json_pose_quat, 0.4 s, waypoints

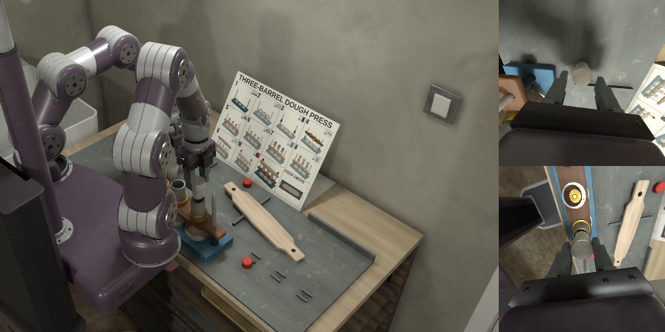R 329 -80 232, 0 0 -100, 100 -8 0, 40. L 467 163 88, 0 0 -100, 99 -17 0, 52. Base. Camera -467 -836 1226, 61 45 -65, 62 -78 4
{"right": {"position": [0.329, -0.080, 0.232], "rotation": [0.000, 0.736, 0.677, 0.000], "gripper": 0.040}, "left": {"position": [0.467, 0.163, 0.088], "rotation": [0.001, 0.765, 0.644, 0.000], "gripper": 0.052}, "base": [0.000, 0.000, 0.000]}

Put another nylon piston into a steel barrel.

{"right": {"position": [0.327, -0.079, 0.229], "rotation": [-0.001, 0.736, 0.677, 0.000], "gripper": 0.037}}
